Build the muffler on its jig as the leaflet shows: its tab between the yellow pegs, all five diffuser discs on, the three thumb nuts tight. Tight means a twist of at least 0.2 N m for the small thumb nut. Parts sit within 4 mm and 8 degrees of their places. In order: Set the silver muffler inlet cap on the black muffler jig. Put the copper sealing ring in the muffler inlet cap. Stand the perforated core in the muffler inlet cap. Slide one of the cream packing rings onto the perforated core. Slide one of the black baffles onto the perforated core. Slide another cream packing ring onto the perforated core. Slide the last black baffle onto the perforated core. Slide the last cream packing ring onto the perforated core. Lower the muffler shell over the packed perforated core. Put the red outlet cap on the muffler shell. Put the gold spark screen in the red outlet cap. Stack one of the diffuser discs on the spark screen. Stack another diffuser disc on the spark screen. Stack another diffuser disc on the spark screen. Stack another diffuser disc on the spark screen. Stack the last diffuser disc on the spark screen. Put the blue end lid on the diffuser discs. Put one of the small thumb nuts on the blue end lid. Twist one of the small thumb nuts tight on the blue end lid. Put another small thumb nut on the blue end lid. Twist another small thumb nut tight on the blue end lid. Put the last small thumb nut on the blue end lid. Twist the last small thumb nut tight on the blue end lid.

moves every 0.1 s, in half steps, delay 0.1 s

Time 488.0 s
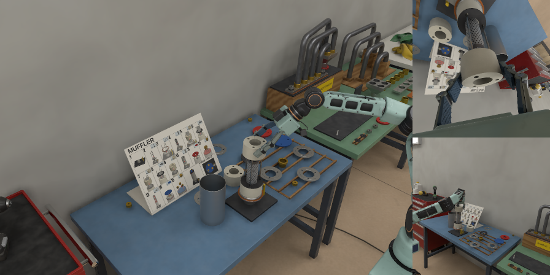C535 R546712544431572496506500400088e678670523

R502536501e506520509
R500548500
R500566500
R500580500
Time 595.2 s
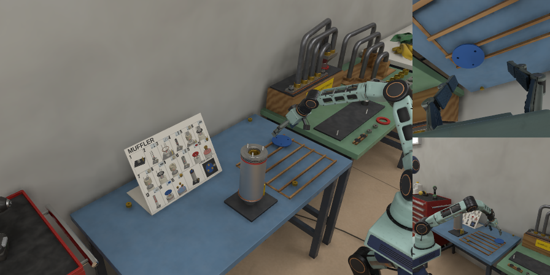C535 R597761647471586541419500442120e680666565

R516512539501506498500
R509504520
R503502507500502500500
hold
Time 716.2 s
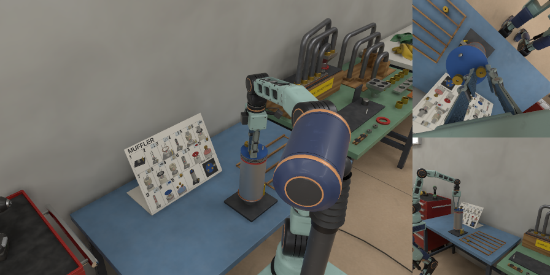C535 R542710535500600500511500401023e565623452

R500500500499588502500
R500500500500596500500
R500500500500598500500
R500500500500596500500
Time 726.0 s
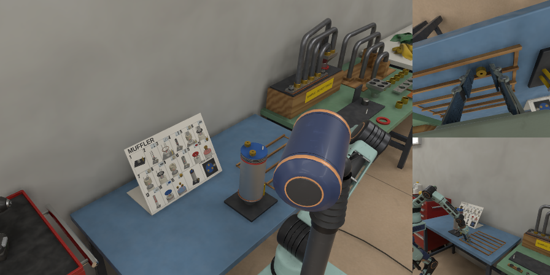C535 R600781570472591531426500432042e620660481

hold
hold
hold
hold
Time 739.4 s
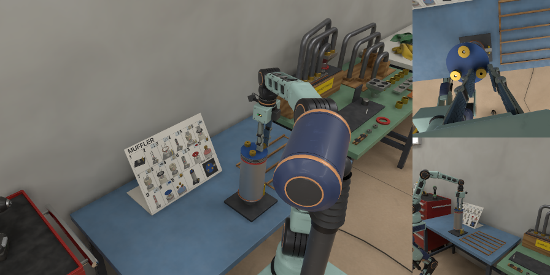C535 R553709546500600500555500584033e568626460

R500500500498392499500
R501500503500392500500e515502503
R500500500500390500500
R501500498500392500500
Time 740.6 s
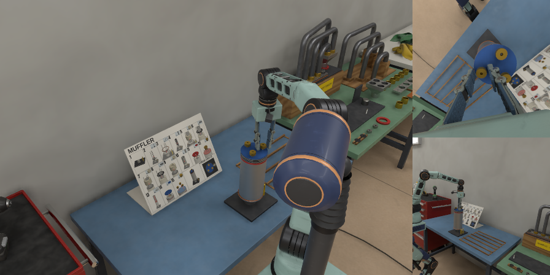C535 R553709546500600500405500469033e575627461

R501500498500392500500
R500502500500392500500
R500500500498392499500e523508508
R500500500498392499500
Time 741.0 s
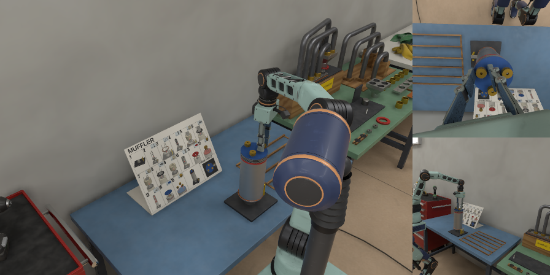C535 R553709546500600500458500409033e579627462

R500500500500392500500
R500500500500394500500e530510510
R500500500498392499500
R502500501500392500500
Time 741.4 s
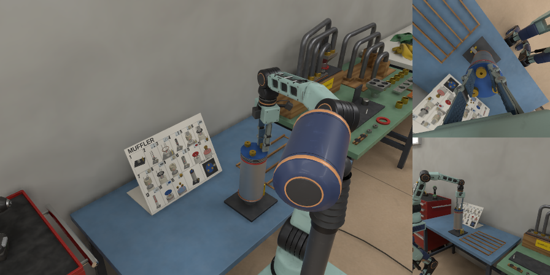C535 R553709546500600500538500408033e585629464

R500500500500392500500e535516513
R500502500500394500500
R499502502500392500500
R498500499498418499500
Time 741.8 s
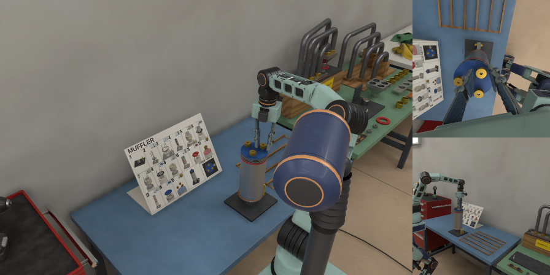C535 R553709546500600500594500466033e592633467

R500500500500462500500
R500500500500490500500
hold
hold
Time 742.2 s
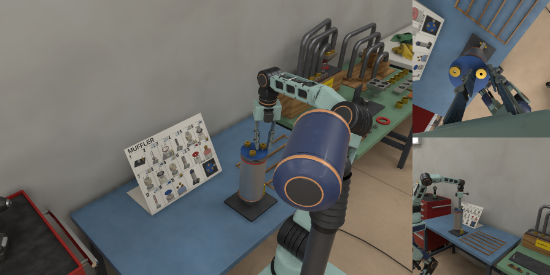C535 R553709546500600500600500503033e596635469

R500500500500500500480
hold
hold
hold
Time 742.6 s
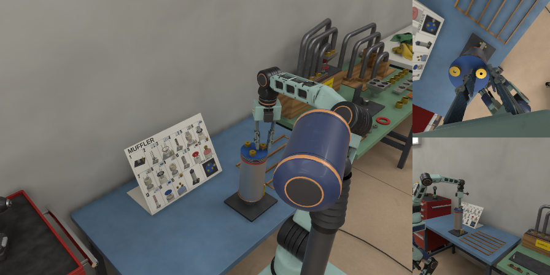C535 R553709546500600500600500503026e596635469

hold
hold
R500500500500526500500e497498498
R500500500500570500500
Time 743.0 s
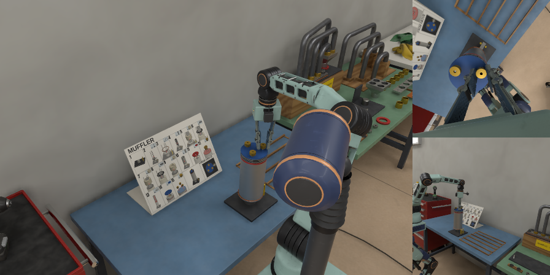C535 R553709546500600500600500503023e596635469

R500500500500598500500
R500500500500606500500
R500500500502608501500
R500500500502606501500
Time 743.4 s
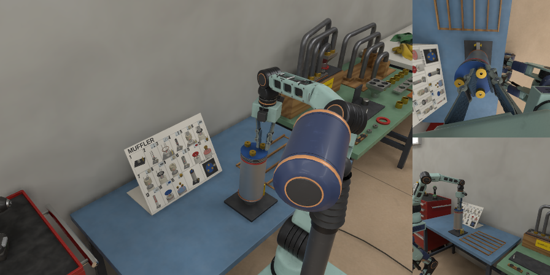C535 R553709546500600500581500441023e589632466

R498500499500608500500e472488489
R498500499500608500500
R498500499500610500500
R498500499500610500500
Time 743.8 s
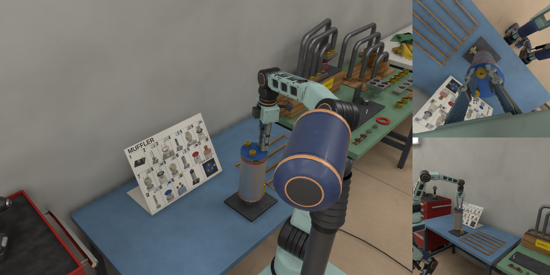C535 R553709546500600500512500401023e582629464

R500500500502606501500e483494494
R500500500502608501500
R499500502502608501500
R499498502500608500500
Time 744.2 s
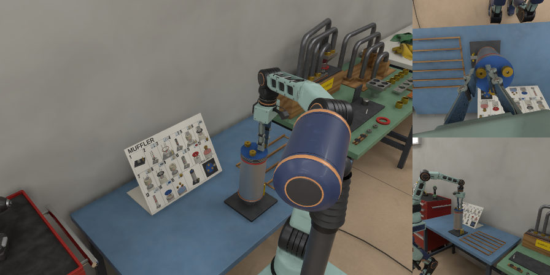C535 R553709546500600500435500424023e578627462

R499498502500608500500
R500498500501610498500
R500498500503608499500e492498495
R500498500502610501500
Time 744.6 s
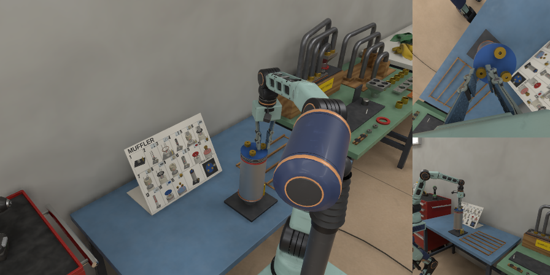C535 R553710546500600499400500496023e574627461

R500498500502608501500
R500498500500608500500
R500498500502608501500
R500498500502608501500
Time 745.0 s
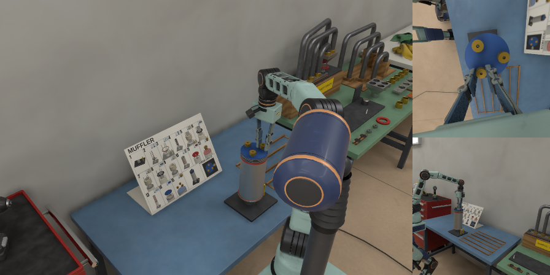C535 R553710546500600500429500571023e572626461

R500498500502606501500
R500498500502610501500
R500498500502610501500
R500498500502610501500e498498496
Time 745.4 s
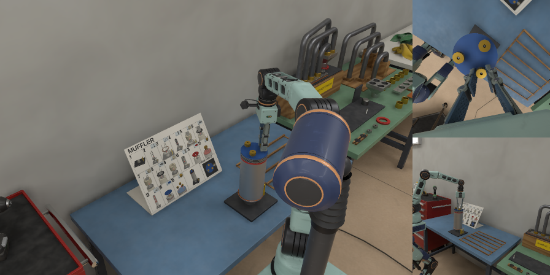C535 R553710546500600500504500600023e569626460

R500498500502610501500
R500498500502608501500
R500498500502582501500
R500498500501542498500
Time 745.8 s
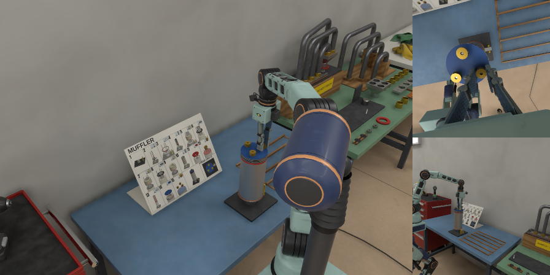C535 R553710546500600500576500565023e568626460

hold
hold
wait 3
R500496500
hold
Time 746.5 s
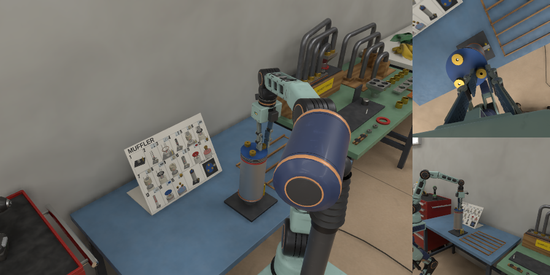C535 R553710546500600500587500550023e567626460

hold
R500496500500500500510
hold
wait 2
R500502500500474500500
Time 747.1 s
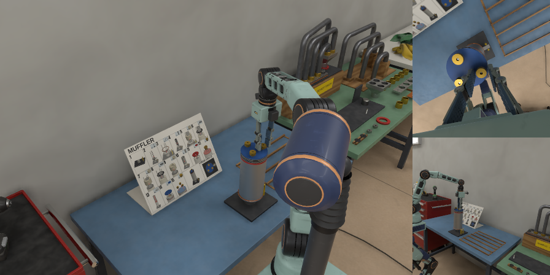C535 R553709546500600500587500550033e567626460

R500500500500432500500
R501500498500402500500
R500500500500392500500
R500500500500390500500e513502501
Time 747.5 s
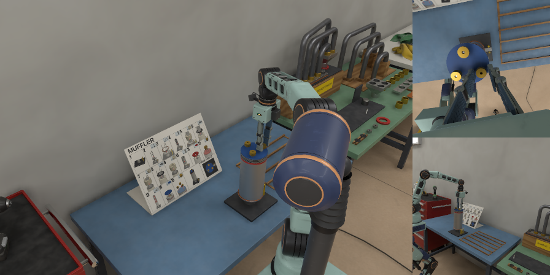C535 R553709546500600500557500582033e568626460

R500500500498392499500
R501502498499394497500
R497500501500392500500
R500498500500392500500
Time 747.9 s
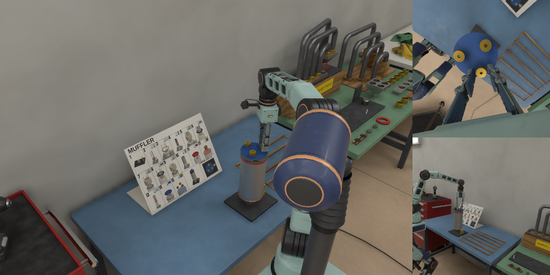C535 R553709546501600500478500598033e570626460

R502500501500392500500e515502503
R500500500498392499500
R500500500498392499500
R500500500500392500500
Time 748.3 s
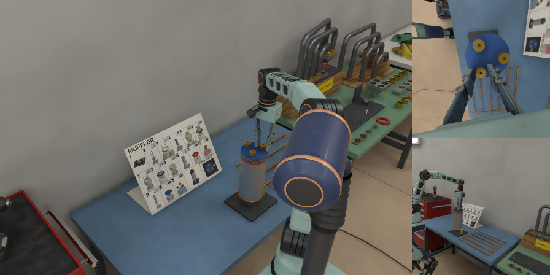C535 R553709546500600500414500551033e572626461

R500502500500392500500
R500500500498390499500e518502505
R500500500498394499500
R502500501500392500500
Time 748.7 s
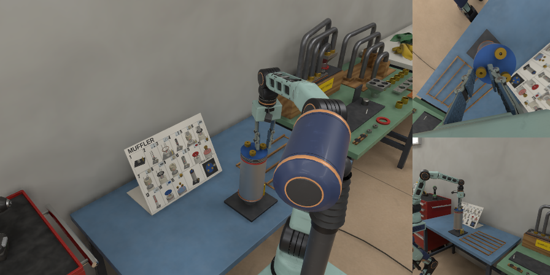C535 R553709546500600500404500471033e575627462

R498500499500394500500
R500500500501392498500e521506504
R500500500499392497500
R501500498498394499500
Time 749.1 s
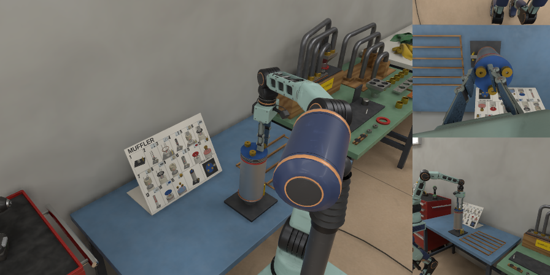C535 R553709546500600500457500410033e579628462

R498500499498392499500
R502500501500394500500e528510508
R499502502500394500500
R500502500500394500500
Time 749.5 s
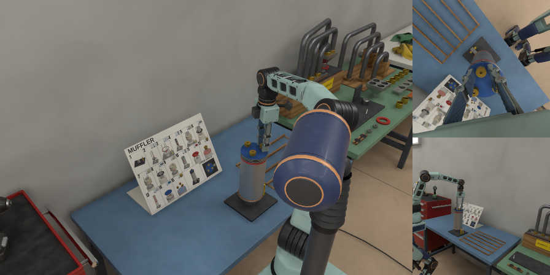C535 R553709546500600500536500407033e584629464

R498500499498394499500
R501500498498392499500e540520519
R502500501500392500500
R502500501500416500500
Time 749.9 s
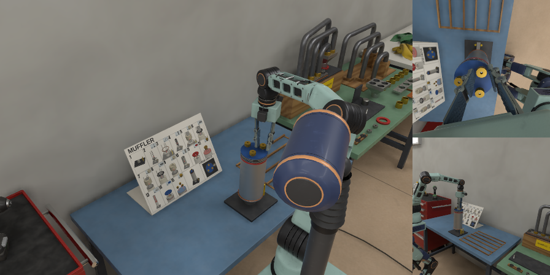C535 R553709546500600500593500463033e591633467

R500500500500462500500
hold
hold
hold
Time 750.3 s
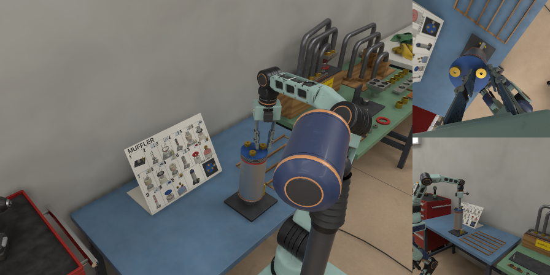C535 R553709546500600500600500500033e595635469

hold
hold
R498502499
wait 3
R500500500500500500480
hold
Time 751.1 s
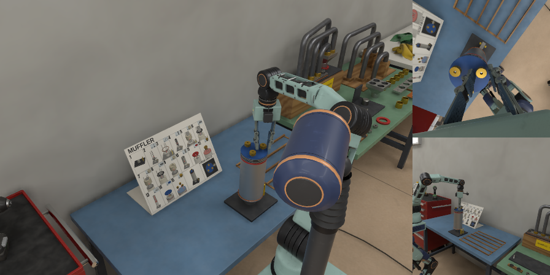C535 R553709546500600500600500500033e595635469

hold
hold
R499500502
hold
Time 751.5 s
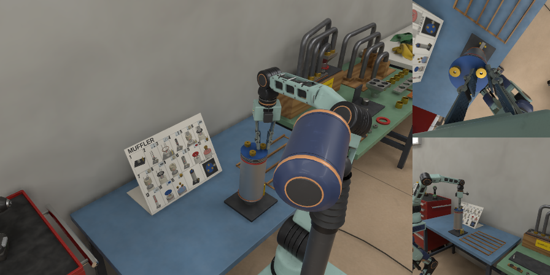C535 R553709546500600500600500500023e595635469

R499500502500524500500
R499500502500568500500
R499500502500598500500
R499500502502606501500
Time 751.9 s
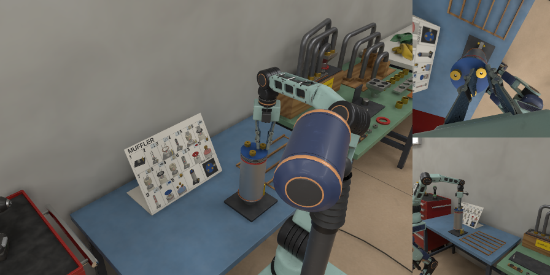C535 R553709546500600500597500476023e592633468

R499500502502610501500e468484484
R499500502502608501500
R499500502502606501500
R499500502502608501500
